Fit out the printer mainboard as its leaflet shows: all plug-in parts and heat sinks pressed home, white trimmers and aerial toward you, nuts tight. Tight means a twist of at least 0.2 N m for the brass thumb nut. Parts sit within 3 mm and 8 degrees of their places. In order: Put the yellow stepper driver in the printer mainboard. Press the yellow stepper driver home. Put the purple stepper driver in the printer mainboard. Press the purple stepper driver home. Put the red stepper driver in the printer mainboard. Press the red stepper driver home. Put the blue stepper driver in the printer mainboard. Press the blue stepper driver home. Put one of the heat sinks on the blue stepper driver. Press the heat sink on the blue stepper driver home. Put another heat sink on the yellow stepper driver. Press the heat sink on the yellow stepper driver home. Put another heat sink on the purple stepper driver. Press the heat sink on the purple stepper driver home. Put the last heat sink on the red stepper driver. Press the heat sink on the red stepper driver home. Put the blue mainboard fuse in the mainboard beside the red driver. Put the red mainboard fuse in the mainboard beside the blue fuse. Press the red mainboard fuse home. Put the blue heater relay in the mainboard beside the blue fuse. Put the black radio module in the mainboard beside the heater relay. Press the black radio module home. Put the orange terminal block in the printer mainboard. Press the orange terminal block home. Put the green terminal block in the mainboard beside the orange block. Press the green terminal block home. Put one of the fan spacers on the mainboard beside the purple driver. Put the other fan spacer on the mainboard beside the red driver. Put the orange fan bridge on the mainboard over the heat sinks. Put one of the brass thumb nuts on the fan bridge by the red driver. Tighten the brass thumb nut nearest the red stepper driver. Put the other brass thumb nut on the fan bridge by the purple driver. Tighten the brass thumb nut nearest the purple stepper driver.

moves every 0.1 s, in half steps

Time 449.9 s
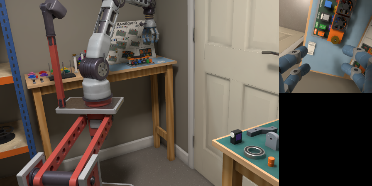C519 R517567739500600500434500575060t519462646i518537647m482537647r482463647e463492662

hold
hold
hold
hold
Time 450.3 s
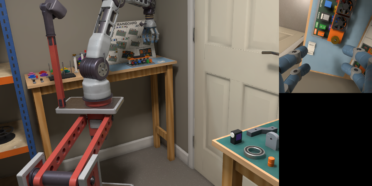C519 R517567739500600500434500575060t519462646i518537647m482537647r482463647e464492662

hold
hold
hold
hold
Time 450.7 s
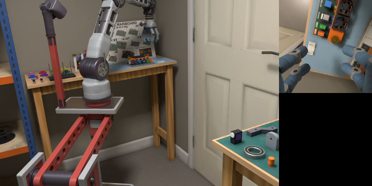C519 R517567739500600500434500575060t519462646i518537647m482537647r482463647e464492662

done
